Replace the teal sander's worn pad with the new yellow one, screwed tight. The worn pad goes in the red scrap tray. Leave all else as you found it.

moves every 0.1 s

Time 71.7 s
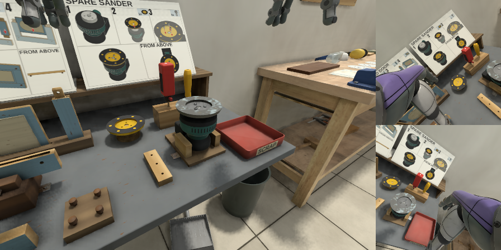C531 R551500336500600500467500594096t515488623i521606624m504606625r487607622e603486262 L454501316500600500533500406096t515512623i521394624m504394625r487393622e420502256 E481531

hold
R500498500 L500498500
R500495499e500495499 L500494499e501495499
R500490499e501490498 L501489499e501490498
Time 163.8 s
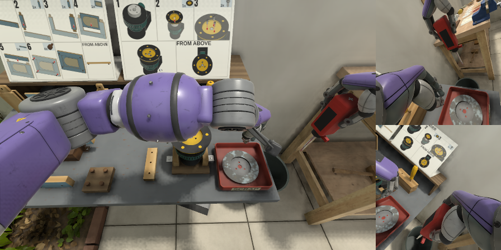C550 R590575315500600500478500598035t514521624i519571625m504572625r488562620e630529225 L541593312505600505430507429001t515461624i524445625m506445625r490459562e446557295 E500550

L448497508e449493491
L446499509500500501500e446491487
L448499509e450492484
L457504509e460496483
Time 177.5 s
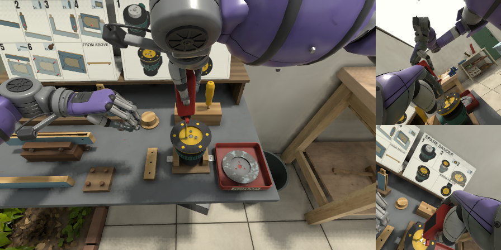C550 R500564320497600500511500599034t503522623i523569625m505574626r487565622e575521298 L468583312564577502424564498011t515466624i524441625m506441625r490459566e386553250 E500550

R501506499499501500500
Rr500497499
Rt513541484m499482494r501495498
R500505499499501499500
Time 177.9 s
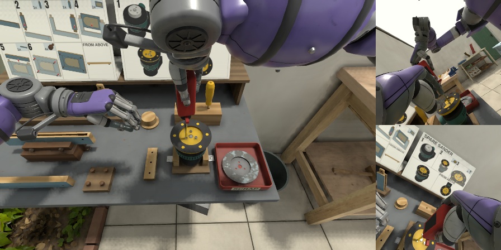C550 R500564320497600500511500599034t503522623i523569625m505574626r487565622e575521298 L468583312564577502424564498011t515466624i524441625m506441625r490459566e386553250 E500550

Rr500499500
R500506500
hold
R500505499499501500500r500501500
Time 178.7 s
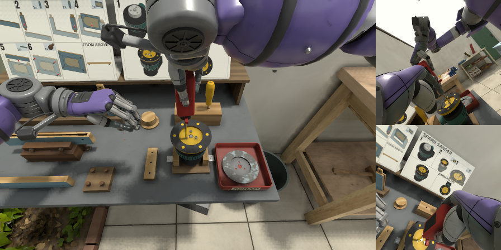C550 R500564320497600500514500599034t505522623i523569625m505574626r487565622e574521298 L468583312564577502424564498011t515466624i524441625m506441625r490459566e386553250 E500550

hold
Ri497477492r500502500
R500505500499501500500
R500505500
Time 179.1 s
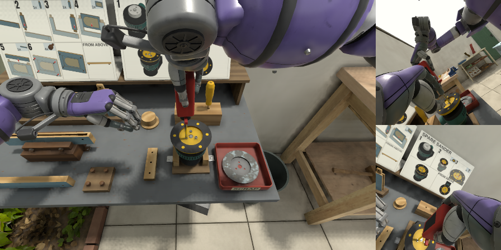C550 R500564320497600500515501599035t506522623i522570625m504574625r487566622e574521298 L468583312564577502424564498011t515466624i524441625m506441625r490459566e386553250 E500550

Rr501497499
Rr501495499
R500506499499501499500
Rt510542483r500499500
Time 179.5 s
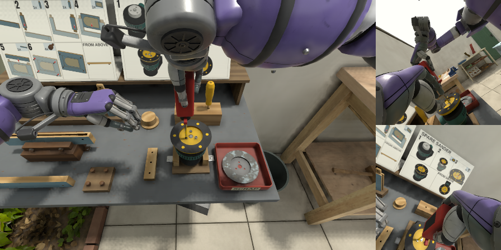C550 R500564320497600500516501599035t507522623i521570625m504574625r488564621e573522298 L468583312564577502424564498011t515466624i524441625m506441625r490459566e386553250 E500550

Rr500502501
R501505500500501500500
hold
R500505499
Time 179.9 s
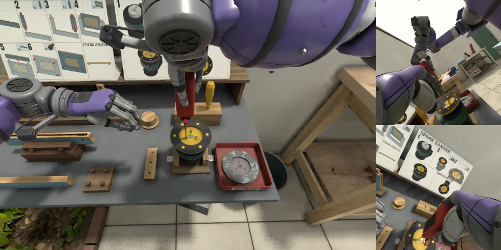C550 R500564320497600500517500599035t505522623i521570625m504574625r487566622e573522298 L468583312564577502424564498011t515466624i524441625m506441625r490459566e386553250 E500550

R500506499
R500506499499501500500m500481494r500498499
R500499500500500500500t520540485m499480493r500495498
Rt518541484m499483495r501496498
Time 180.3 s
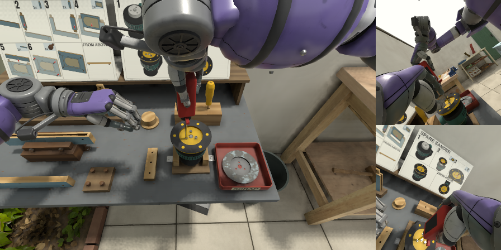C550 R500564320497600500516500599034t502522622i522569625m505575625r487566622e573522298 L468583312564577502424564498011t515466624i524441625m506441625r490459566e386553250 E500550

Rr501498499
Rt514542484
hold
R501497501t512542484m500483495r500497499
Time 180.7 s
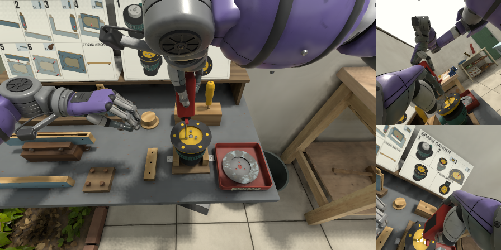C550 R500564320497600500516500599034t503522623i522569625m504575626r488565621e573522298 L468583312564577502424564498011t515466624i524441625m506441625r490459566e386553250 E500550

R501490501e501486498
R504485500t511542484e504479495
R512487497501501500500t510541484r501498500e512485493
R518495496e519496493
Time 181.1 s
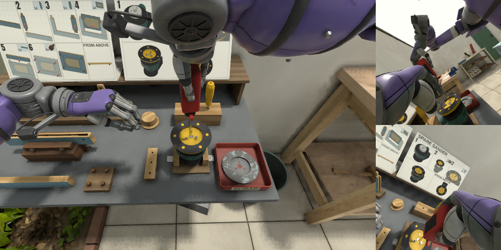C550 R503561320497600501517500599034t501523622i522569625m505575626r487565621e576517297 L468584313564576502424564498011t515466624i524441625m506441625r490459566e386553250 E500550

R520500497501500501500e520501493
R514500498t511541484r500499500
R507500498501500500500
R501499499
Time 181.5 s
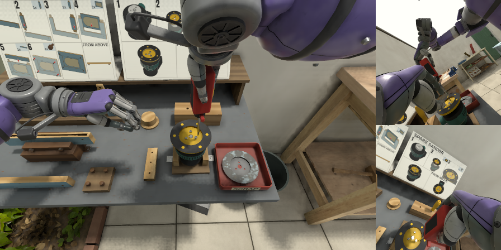C550 R509560319496600503517498599033t499523622i522568625m505575626r487566622e582517294 L468583312564577502424564498011t515466624i524441625m506441625r490459566e386553250 E500550

Rt511540485
hold
R499500501
R497503503
